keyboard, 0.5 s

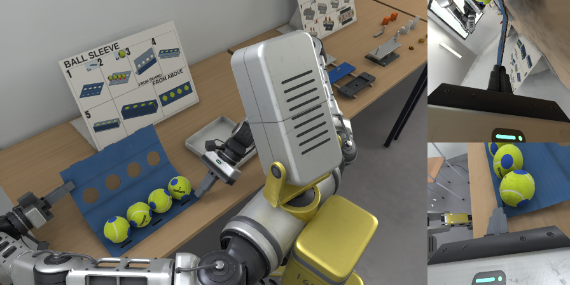R 12 868 672, -57 67 -48, -65 0 76, 0. L -328 793 619, 67 -11 73, -57 55 61, 2. Base. Camera 899, 4 70 71, 100 -6 0

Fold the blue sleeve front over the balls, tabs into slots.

R> a6 f4 w5 z4 L> x1
